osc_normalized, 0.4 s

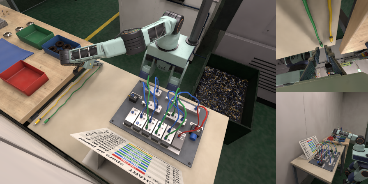R 320 -346 901, -70 1 -71, -1 -100 0, 22. Base. Camera 860 223 1651, -51 -25 -82, -49 87 4

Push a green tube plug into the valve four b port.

[-0.022, -0.006, -0.091, 0.000, 0.000, 0.000, 0.68, 0.000, 0.000, 0.000]
